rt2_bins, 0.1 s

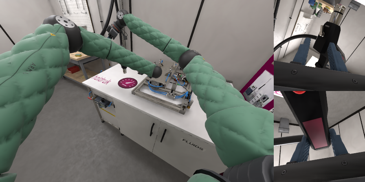R 943 20 452, 14 69 -71, -99 10 -10, 41. L 865 -194 286, 88 46 -11, -47 85 -23, 37. Camera 153 -25 601, 76 -19 -63, -24 -97 0

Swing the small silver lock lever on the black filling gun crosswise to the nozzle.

0 126 128 128 128 128 129 184 130 129 128 116 128 129 169
